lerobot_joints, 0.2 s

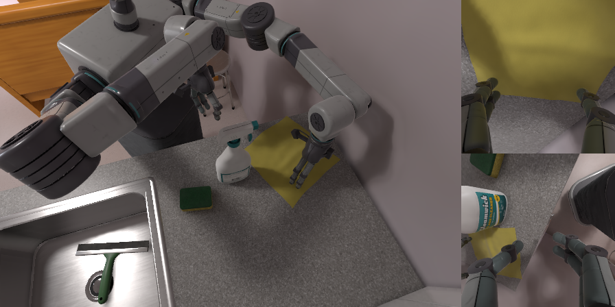R joints 140 32 -97 120 -72 90 106, 393 -59 1040, 25 -9 -97, -91 33 -26, 46, tips 0 -32 146, 12 31 146, -12 31 146. L joints 115 -3 -106 33 -71 83 107, 740 -49 948, 13 -6 -99, 31 95 -1, 125, tips 0 71 145, 12 -71 147, -12 -70 147. Torso joints 162. Camera 664 -423 1602, -23 41 -88, 88 47 -1
{"right_j1.pos": 140.3, "right_j2.pos": 32.0, "right_j3.pos": -96.9, "right_j4.pos": 120.2, "right_j5.pos": -71.6, "right_j6.pos": 90.0, "right_j7.pos": 105.5, "right_grip.pos": 37, "right_thumb_x.pos": 0.0, "right_thumb_y.pos": -32.3, "right_thumb_z.pos": 145.7, "right_index_x.pos": 11.5, "right_index_y.pos": 30.9, "right_index_z.pos": 146.2, "right_middle_x.pos": -11.5, "right_middle_y.pos": 31.0, "right_middle_z.pos": 146.1, "left_j1.pos": 115.0, "left_j2.pos": -3.4, "left_j3.pos": -106.2, "left_j4.pos": 33.1, "left_j5.pos": -71.4, "left_j6.pos": 82.5, "left_j7.pos": 107.2, "left_grip.pos": 99, "left_thumb_x.pos": 0.0, "left_thumb_y.pos": 71.3, "left_thumb_z.pos": 145.5, "left_index_x.pos": 11.5, "left_index_y.pos": -71.2, "left_index_z.pos": 146.7, "left_middle_x.pos": -11.5, "left_middle_y.pos": -70.0, "left_middle_z.pos": 146.8, "t1.pos": 162.0}

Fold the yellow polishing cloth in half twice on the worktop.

{"right_j1.pos": 140.3, "right_j2.pos": 32.0, "right_j3.pos": -96.9, "right_j4.pos": 120.2, "right_j5.pos": -71.6, "right_j6.pos": 90.0, "right_j7.pos": 105.5, "right_grip.pos": 38, "right_thumb_x.pos": 0.0, "right_thumb_y.pos": -33.3, "right_thumb_z.pos": 145.7, "right_index_x.pos": 11.5, "right_index_y.pos": 31.9, "right_index_z.pos": 147.2, "right_middle_x.pos": -11.5, "right_middle_y.pos": 32.0, "right_middle_z.pos": 147.1, "left_j1.pos": 115.0, "left_j2.pos": -3.4, "left_j3.pos": -106.2, "left_j4.pos": 33.1, "left_j5.pos": -71.3, "left_j6.pos": 82.7, "left_j7.pos": 106.7, "left_grip.pos": 96, "left_thumb_x.pos": 0.0, "left_thumb_y.pos": 68.4, "left_thumb_z.pos": 145.5, "left_index_x.pos": 11.5, "left_index_y.pos": -68.2, "left_index_z.pos": 146.7, "left_middle_x.pos": -11.5, "left_middle_y.pos": -68.0, "left_middle_z.pos": 146.8, "t1.pos": 162.0}
